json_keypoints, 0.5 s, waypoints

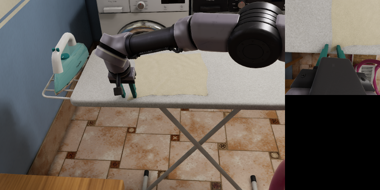R 535 674 894, 36 -3 -93, -4 -100 2, 28. Camera -301 474 1554, 78 14 -62, 12 -99 -8
{"arm": {"points": [491.5, 677.9, 1006.0, 535.6, 698.3, 893.7, 533.7, 650.3, 894.5]}}

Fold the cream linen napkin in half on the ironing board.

{"arm": {"points": [491.1, 670.0, 1003.7, 534.6, 680.1, 891.6, 533.5, 653.5, 891.9]}}
